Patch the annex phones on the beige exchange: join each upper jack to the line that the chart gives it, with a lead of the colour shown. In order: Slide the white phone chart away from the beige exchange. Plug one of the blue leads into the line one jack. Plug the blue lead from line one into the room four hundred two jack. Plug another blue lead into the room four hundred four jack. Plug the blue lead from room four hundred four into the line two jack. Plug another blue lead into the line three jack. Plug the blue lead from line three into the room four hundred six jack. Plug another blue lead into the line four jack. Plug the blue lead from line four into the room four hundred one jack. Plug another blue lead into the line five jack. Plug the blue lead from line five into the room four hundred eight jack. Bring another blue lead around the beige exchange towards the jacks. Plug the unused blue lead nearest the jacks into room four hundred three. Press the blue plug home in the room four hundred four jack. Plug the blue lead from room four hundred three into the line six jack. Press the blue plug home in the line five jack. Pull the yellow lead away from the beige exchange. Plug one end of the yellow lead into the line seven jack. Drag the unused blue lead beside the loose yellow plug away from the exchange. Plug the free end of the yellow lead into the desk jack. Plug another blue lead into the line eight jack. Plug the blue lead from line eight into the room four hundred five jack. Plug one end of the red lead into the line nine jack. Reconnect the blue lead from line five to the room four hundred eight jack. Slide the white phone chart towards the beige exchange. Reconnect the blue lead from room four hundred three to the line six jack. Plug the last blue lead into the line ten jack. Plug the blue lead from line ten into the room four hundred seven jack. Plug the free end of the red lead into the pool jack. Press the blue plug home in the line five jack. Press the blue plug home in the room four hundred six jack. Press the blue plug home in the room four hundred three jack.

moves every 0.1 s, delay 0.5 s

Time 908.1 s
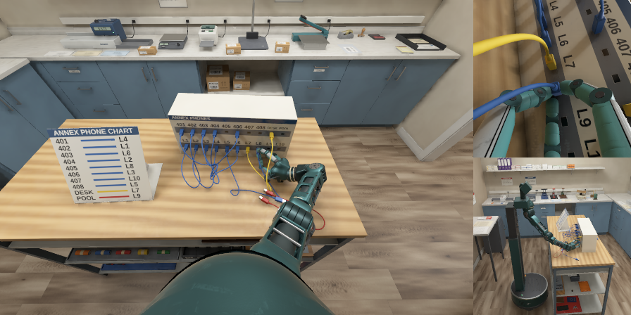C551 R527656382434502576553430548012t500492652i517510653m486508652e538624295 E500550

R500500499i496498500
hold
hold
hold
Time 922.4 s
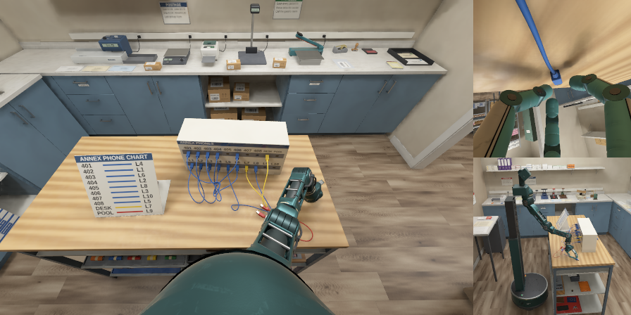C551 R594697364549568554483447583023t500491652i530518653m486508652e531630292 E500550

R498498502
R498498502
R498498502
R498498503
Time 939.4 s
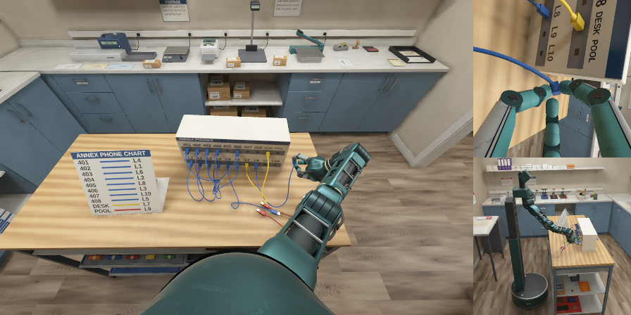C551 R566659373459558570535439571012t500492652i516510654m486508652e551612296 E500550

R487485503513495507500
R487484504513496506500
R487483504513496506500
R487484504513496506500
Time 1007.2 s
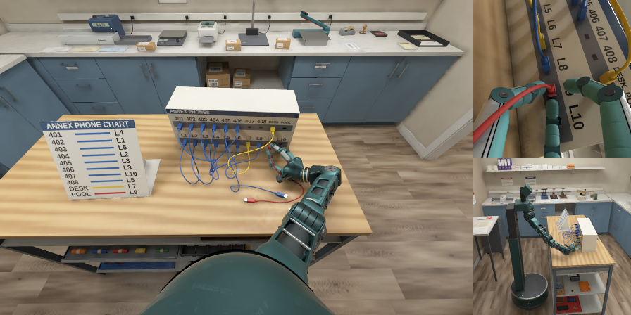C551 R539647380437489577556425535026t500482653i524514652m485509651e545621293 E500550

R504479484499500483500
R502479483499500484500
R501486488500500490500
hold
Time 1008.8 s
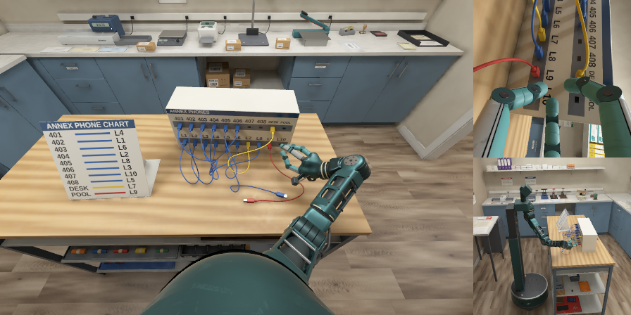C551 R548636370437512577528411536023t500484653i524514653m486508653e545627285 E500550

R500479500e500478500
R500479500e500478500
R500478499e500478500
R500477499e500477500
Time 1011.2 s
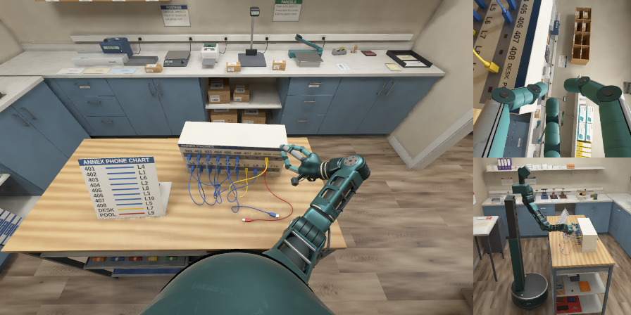C551 R548636370437512577528411536023t500484653i524514653m486508653e544627285 E500550

R501524502489514498500
R501524502489514498500
R501524500489513497500
R501524499489513497500
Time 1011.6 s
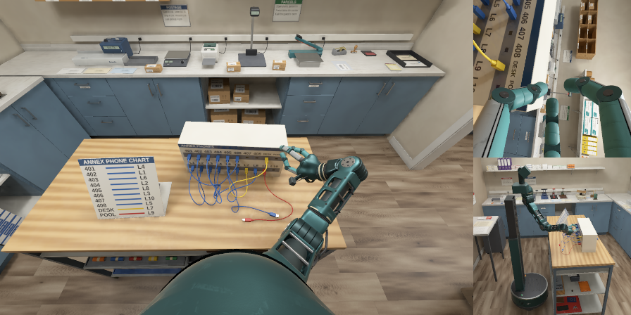C551 R549640371444517581531414540023t500484653i524514653m486508653e543629284 E500550

R501524498488513496500
R500524497488513496500
R500522497488512495500
R500521496488512494500
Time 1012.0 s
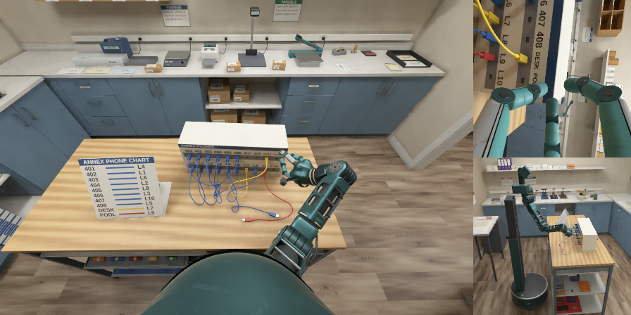C551 R550650372461531587538419545023t500484653i524514653m486508653e537635281 E500550

R500519495488512494500
R499519494488512494500
R500517493489512493500
R500516492489512493500
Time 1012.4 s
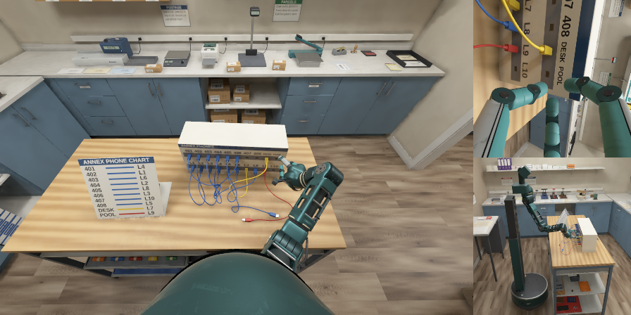C551 R551661371479547586542425551023t500484653i524514653m486508653e532638280 E500550

R500515492489512493500
R501513492490512492500
R501511492490512492500
R501510491490513492500
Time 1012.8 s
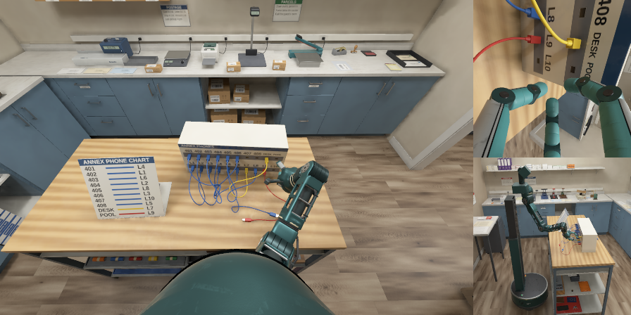C551 R552670369498562579545430556023t500484653i524514653m486508653e526640280 E500550

R500510491490513492500
R499509490491513491500
R498508490491512491500
R497508489491513492500
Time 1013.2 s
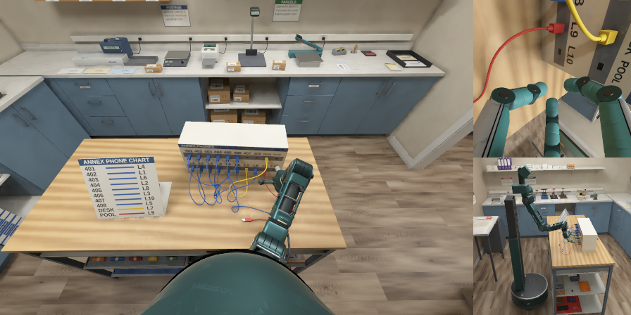C551 R553676365518572567548434558023t500484653i524514653m486508653e522641280 E500550

R497508489491513492500
R495509488492513492500
R494510488492514493500
R491512488491514494500
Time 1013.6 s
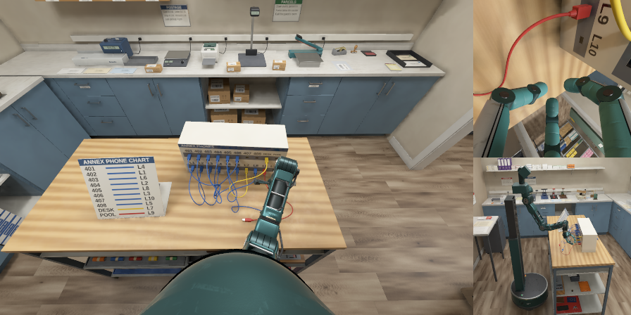C551 R553680361539576552550435557023t500484653i524514653m486508653e517641281 E500550

R490513488491514494500
R488515486490514495500
R487516484490514496500
R485517482490514497500
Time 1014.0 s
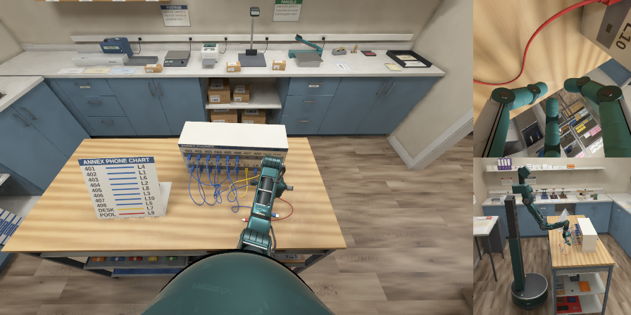C551 R553684356556576534553436556023t500484653i524514653m486508653e513641283 E500550

R484518479490514497500
R483517478489514498500
R483516478489513499500
R488511483492510499500
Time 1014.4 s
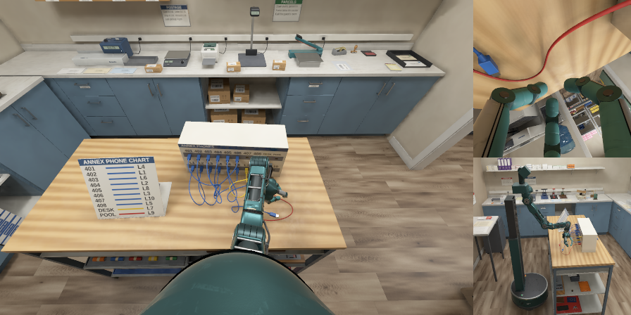C551 R549689349567573511559438552023t500484653i524514653m486508653e510639287 E500550

R492507489495506500500
R496503495498503500500
R499501498
hold
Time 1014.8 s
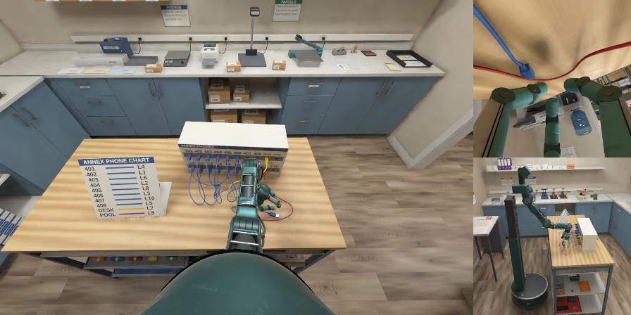C551 R543697340571570486566443549023t500484653i524514653m486508653e507636292 E500550

hold
hold
hold
Rt500502500i502501500
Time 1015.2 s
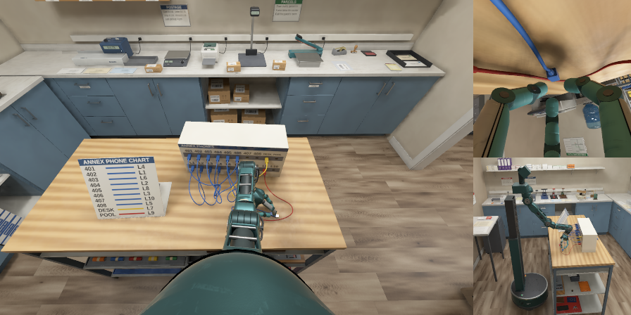C551 R539700335569567473570446546023t500484653i524514653m486508653e506634295 E500550

Rt500508500
hold
hold
hold
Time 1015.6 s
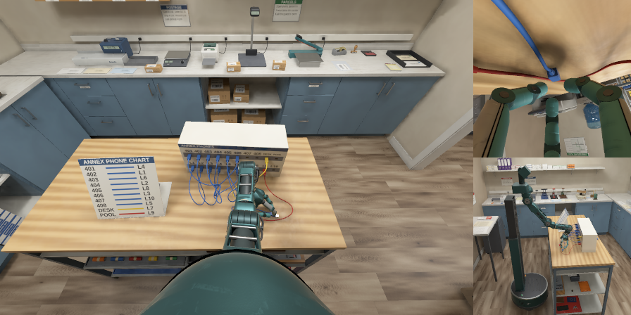C551 R539700335569567473570446546023t500484653i524514653m486508653e507634295 E500550

hold
hold
hold
hold
hold
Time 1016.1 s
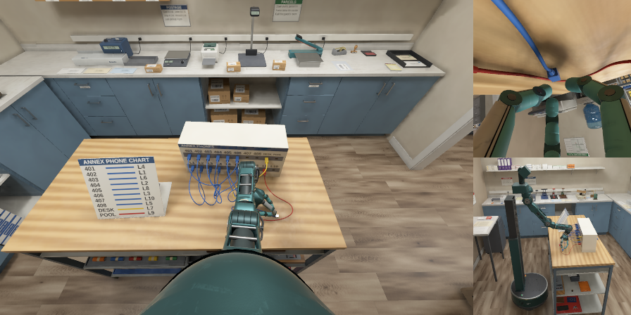C551 R539700335569567473570446546019t500492653i525515653m486508653e507634295 E500550

R501501497
R502502495500499500500
R502505495
R502506497500499500500
R501508498
R500508499
R500506501
R500505501
R500503502
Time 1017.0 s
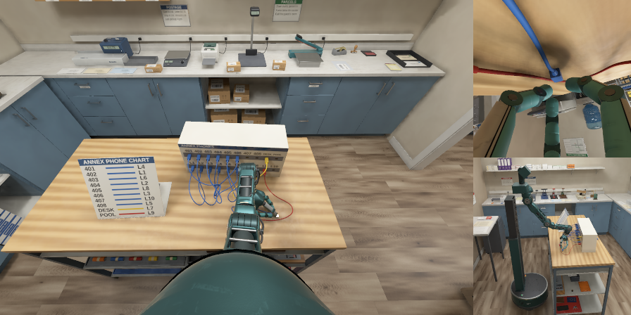C551 R540701333569567474570446547019t500492653i525515653m486508653e507636293 E500550

R501501502
hold
hold
hold
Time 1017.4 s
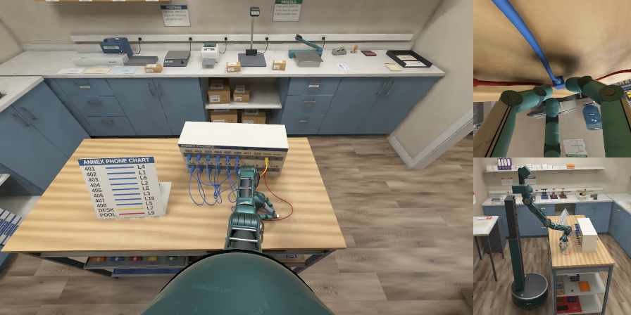C551 R540704333570567474570446547019t500492653i525515653m486508653e507635293 E500550

hold
Ri491495502
Ri489493499
Ri487493498
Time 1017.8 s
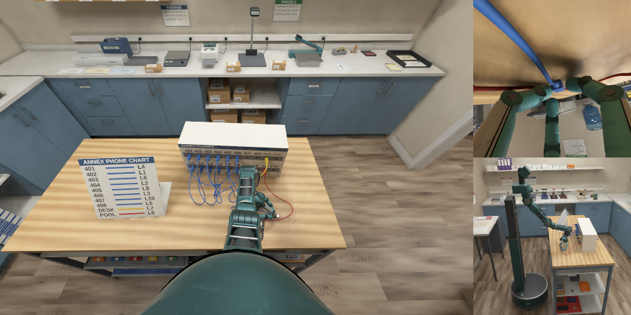C551 R540705333570567474570446547019t500492653i525515653m486508653e507634295 E500550

Ri484491494
Ri483490493
Rt500503498i484491492
Rt500506497
Rt500510495
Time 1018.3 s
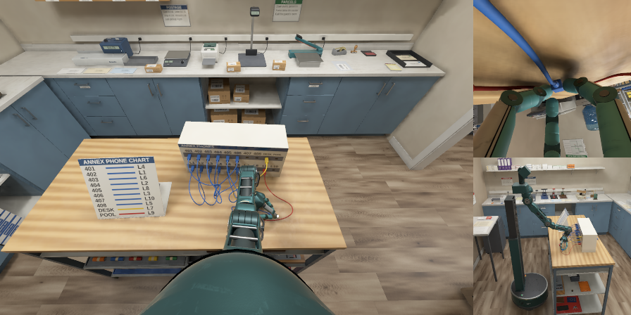C551 R540705333570567474570446547016t500491653i520512654m486508653e507634295 E500550

Rt500513494
hold
hold
hold
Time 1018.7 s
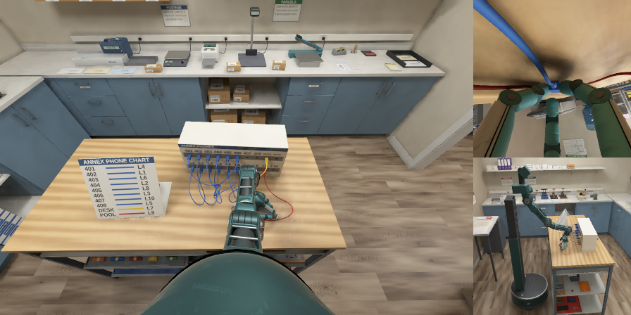C551 R540704334570567474570446547014t500488654i516509654m486508653e507634295 E500550

R501493501500499500500
R502486503501498500500
R505484510503493499500
R509484517505488498500
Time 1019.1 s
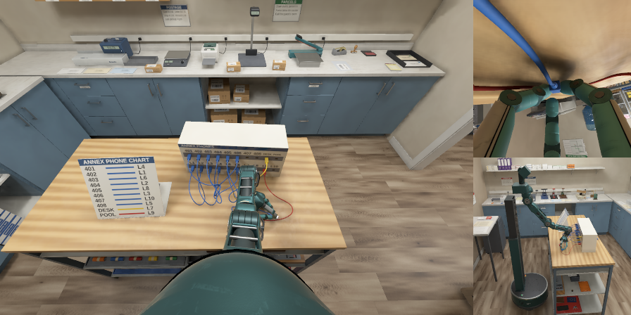C551 R540705333570567474570446547014t500491653i517510654m486508653e507634295 E500550

R510483521506485498500
R509482521506484499500
R507481519506484499500
R507481517506484498500
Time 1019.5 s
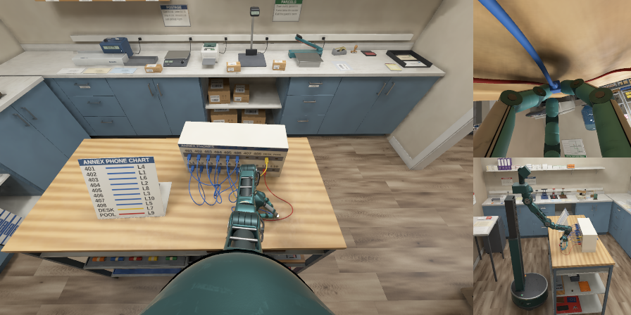C551 R540702334570567476569446548014t500491653i518510654m486508653e507635293 E500550

R505481516506485498500
R503481515506485499500
R501482514506484500500
R500483512506484499500
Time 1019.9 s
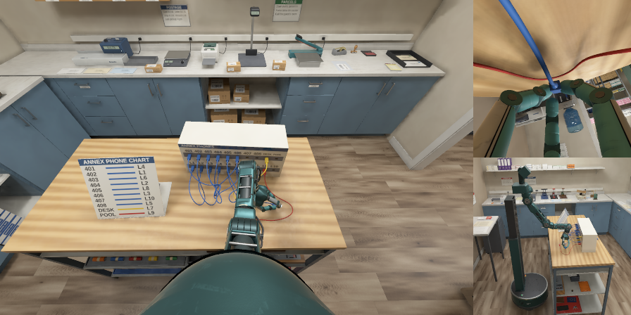C551 R544695342574567495558441556014t500491653i518510654m486508653e506638290 E500550

R498483511506484499500
R497482510505484499500
R496483509505485499500
R495484508505485499500
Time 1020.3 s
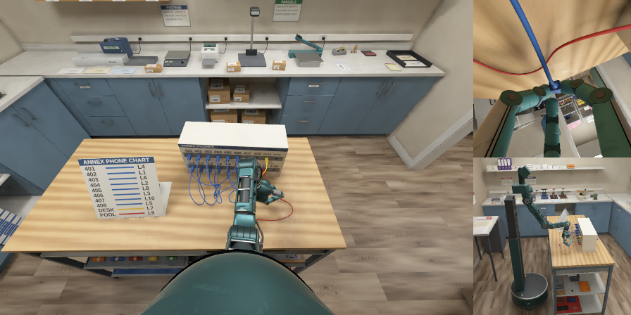C551 R546687350573566517544435562014t500491653i518510654m486508653e506641285 E500550

R494485508504484499500
R494484508504483499500
R493485507503484499500
R491486506503484498500
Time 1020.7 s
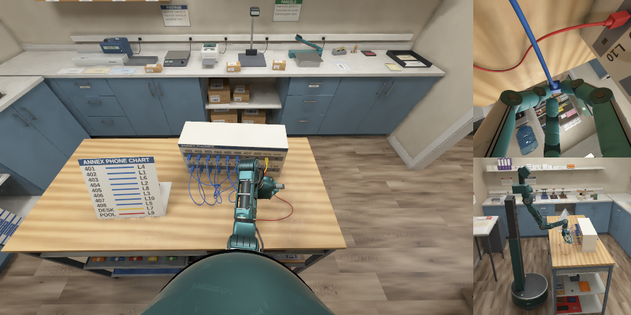C551 R545680355567563539529430565014t500491653i518510654m486508653e506644280 E500550

R490487506502484497500
R491488506502484497500
R491489506501484497500
R491491506500484496500
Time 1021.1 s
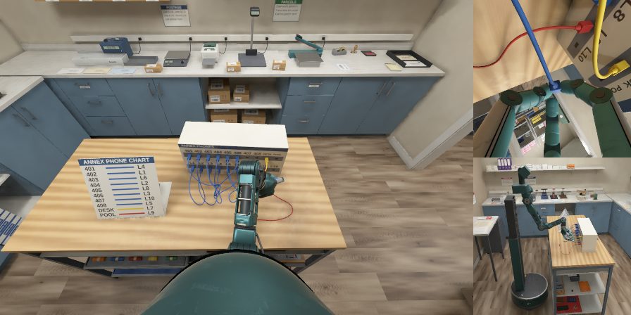C551 R543673359556560557513425565014t500491653i518510654m486508653e506646275 E500550

R491492506499484496500
R491494505499484496500
R491495505498484495500
R491496505497484494500
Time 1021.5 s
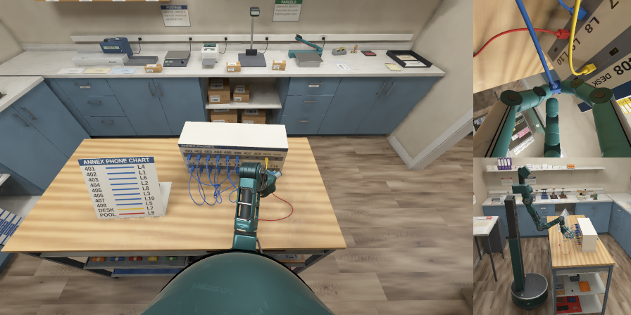C551 R538667362543556571495423564014t500491653i518510654m486508653e506647272 E500550

R492497505496484494500
R492499505496485495500
R493501504496486495500
R493502504495486494500
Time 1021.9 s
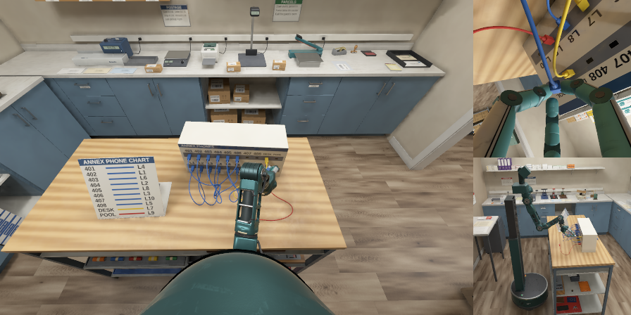C551 R534664365529555579477424561014t500491653i518510654m486508653e506647271 E500550

R494502503494485494500
R495503504494485494500
R496504505494487494500
R497506508494489495500
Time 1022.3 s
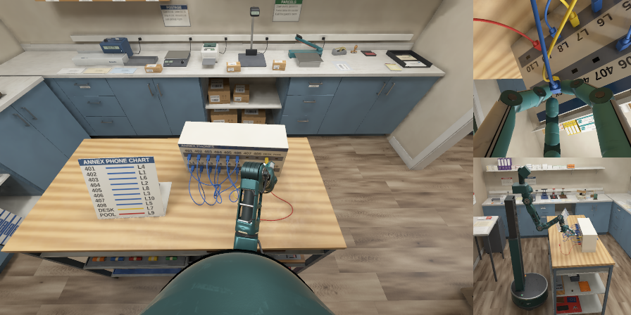C551 R530663367515557581457430557014t500491653i518510654m486508653e506647272 E500550

R497509517496493497500
R498511526
R498508525
R499504517
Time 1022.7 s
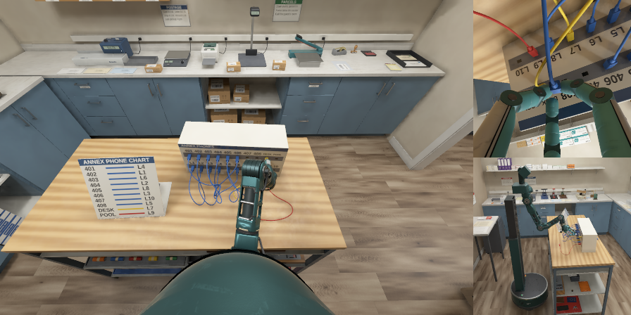C551 R527664368503563578440439551013t500491653i518510654m486508653e507646274 E500550

R500501508
hold
hold
hold
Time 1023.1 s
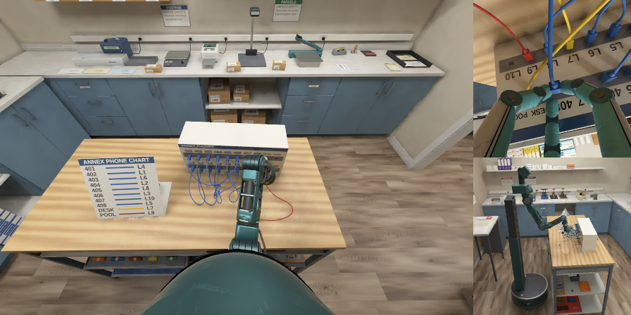C551 R526668375498567574432445548013t500491653i518510654m486508653e507644279 E500550

hold
hold
hold
hold
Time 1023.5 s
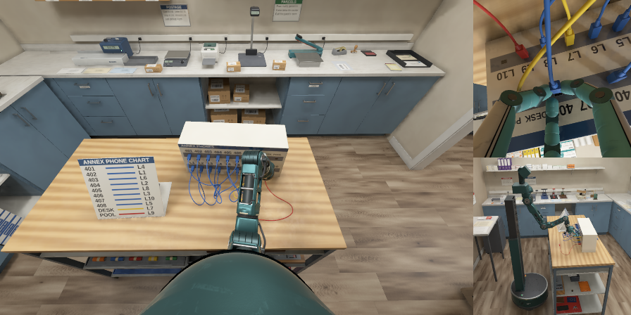C551 R526669379498567574432445548013t500491653i518510654m486508653e507642283 E500550

R499498500498500496500
R499497502496500493500
R499497504
R500498504499500498500
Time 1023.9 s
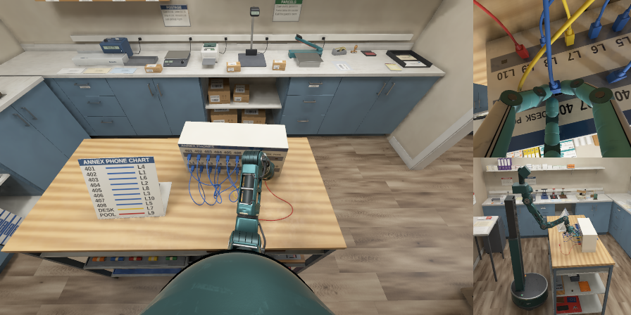C551 R526669379498567574432445548013t500491653i518510654m486508653e507642283 E500550

hold
hold
hold
hold
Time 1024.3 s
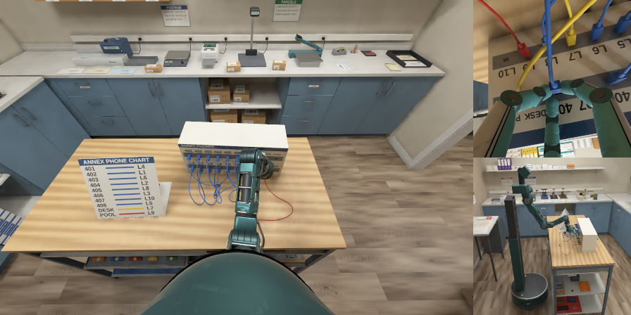C551 R525668380501569573429449549013t500491653i518510654m486508653e506641284 E500550

R501500501
R501500502
R501500503
R500500503
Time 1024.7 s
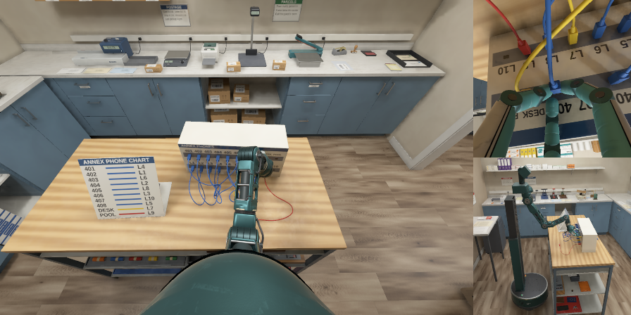C551 R526668380503569572428451550013t500491653i518510654m486508653e506641285 E500550

R500499503
R500499503
hold
hold
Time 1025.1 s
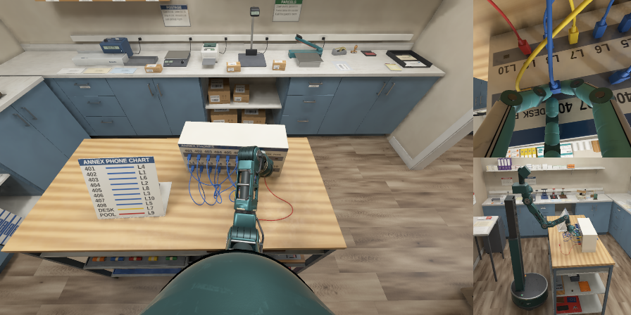C551 R526668381503569572428451550013t500491653i518510654m486508653e506640286 E500550

hold
R500500503
R500500504
R500500505
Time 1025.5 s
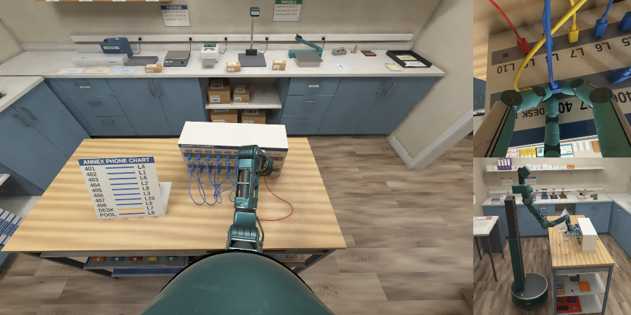C551 R526668382503569572428451550014t500491652i518510654m486508653e506640287 E500550

R501500505
hold
hold
hold
R500501502
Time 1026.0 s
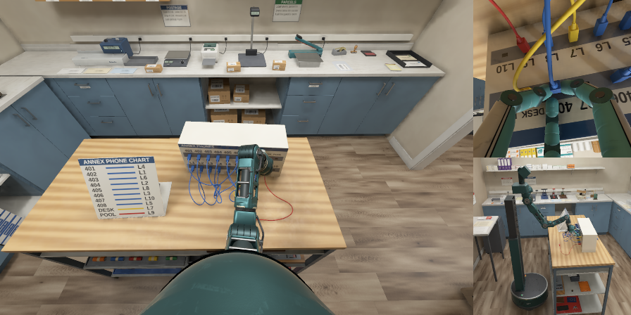C551 R526668382503569572428451550013t500491652i518510654m486508653e506640287 E500550

R500501501
hold
hold
hold
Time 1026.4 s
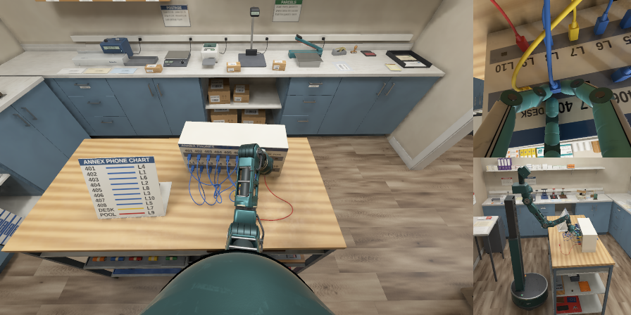C551 R526667383503569572428451550014t500491652i518510654m486508653e506639288 E500550

hold
Rt500487500i508505500
Rt500489498i510506500
Rt500489497i510506499
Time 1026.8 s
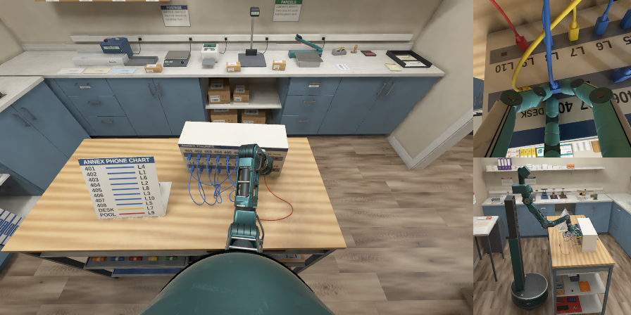C551 R526668383503569572428451550014t500491652i518510654m486508653e506639288 E500550

Rt500497500i505503500
Rt500502502i499499500
Rt500504502i496498500
hold
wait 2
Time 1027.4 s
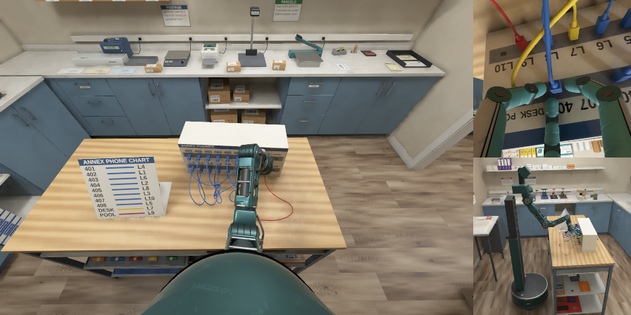C551 R526668383503569572428451550027t500481650i526515653m486508653e506639287 E500550

R499500496
R499500492500499500500
R498501490501498500500i500500499
R497502491502497500500
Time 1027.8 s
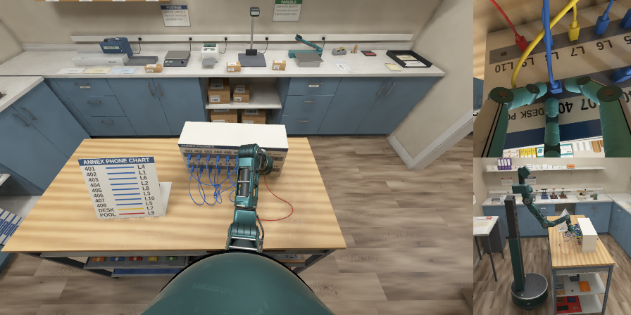C551 R526668383503569572428451550023t500483652i524514653m486508653e506639287 E500550

R497503493502496500500
R497502496501496500500
hold
hold
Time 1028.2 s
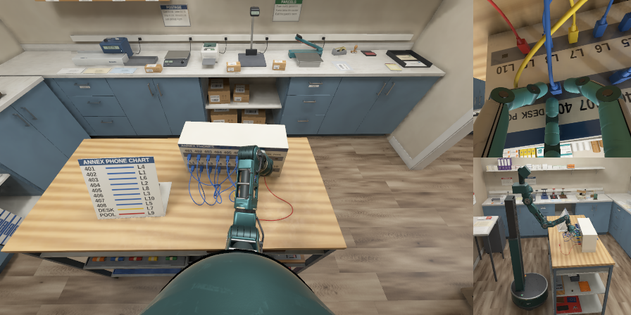C551 R526668381502569572428451549023t500484652i524514653m486508653e506640286 E500550

hold
Rt500508500i491495501
Ri489494499
Rt500506500i488493498
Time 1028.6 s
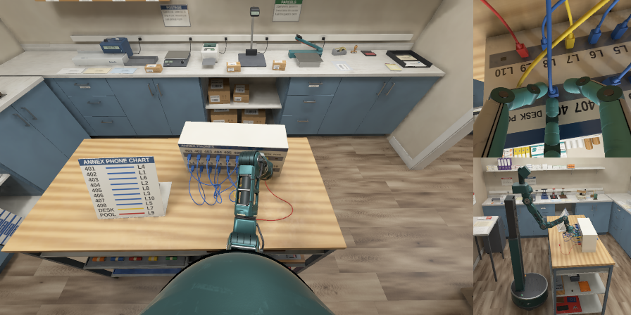C551 R524669379498568574426450544023t500484652i523514652m486508653e506643282 E500550

Ri486492496
Ri487492495
Rt500502500i486492494
Rt500504499i486492493
Rt500507498
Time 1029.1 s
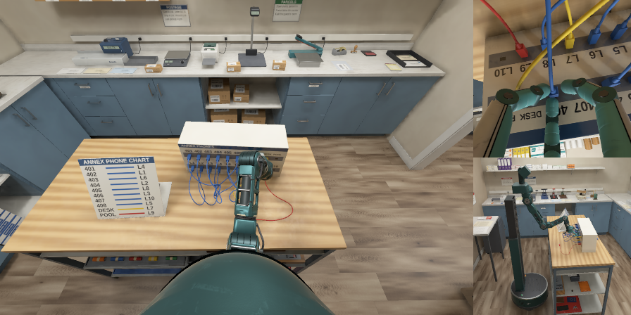C551 R524669379498568574426450544014t500489652i517510653m486508653e506643282 E500550

Rt500509496
Rt500511494
Rt500513492
hold
